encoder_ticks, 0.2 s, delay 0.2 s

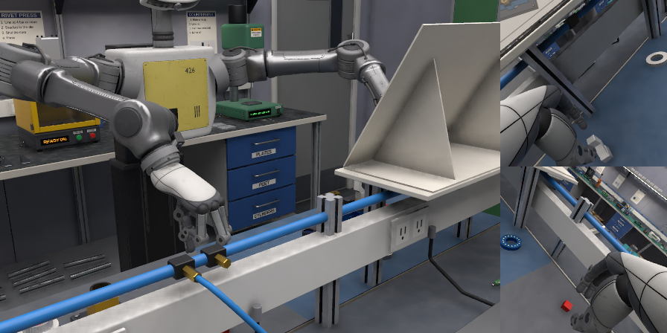R joints 85 66 -91 84 89 -39 21, 793 -354 141, 0 0 -100, 95 32 0, 32, tips 15 26 134, 26 75 136, 7 75 136, -11 43 71. L joints 80 64 -94 83 81 -33 28, 791 353 78, 0 0 -100, -95 30 0, 17, tips 15 -28 134, 16 -74 136, 7 -47 80, -11 -44 71. Torso joints 707. Camera 1452 -762 501, -76 59 -27, 62 79 -2
3010,2799,1007,2999,3059,1607,2284,32,15,26,134,26,75,136,7,75,136,-11,43,71,2956,2774,976,2995,2973,1677,2362,17,15,-28,134,16,-74,136,7,-47,80,-11,-44,71,707

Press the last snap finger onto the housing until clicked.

3011,2800,1007,3000,3058,1608,2284,33,15,26,134,26,75,135,7,75,136,-11,43,71,2930,2761,975,2984,2944,1697,2381,17,15,-28,134,16,-74,135,7,-47,80,-11,-44,70,707
